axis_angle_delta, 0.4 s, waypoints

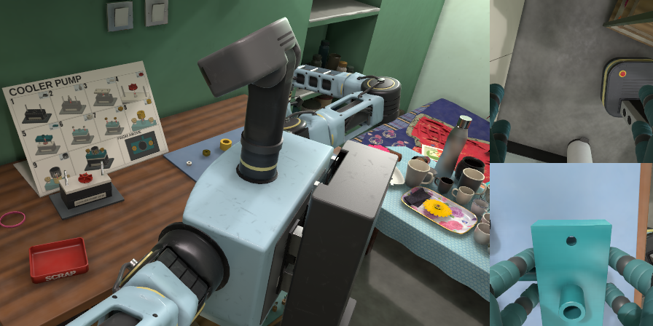R 226 -580 120, 1 0 -100, -89 46 -1, 52, tips 19 -33 131, 19 35 131, -19 35 131, -19 -33 131. L 337 471 221, 0 0 -100, 0 -100 0, 112, tips 19 66 131, 19 -66 131, -19 -66 131, -19 66 131. Base. Camera -160 576 811, 32 -78 -55, -89 -44 11

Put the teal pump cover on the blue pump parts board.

right position: -2.8 -3.2 -6.6; rotation: -0.86 0.49 -0.15 0.5; gripper: 3.7; thumb: 0.0 1.4 -0.2; index: 0.0 -2.0 -0.4; middle: 0.0 -2.0 -0.4; ring: 0.0 2.1 -0.5
left position: 0.0 0.0 0.0
base: 0.0 0.0 0.0
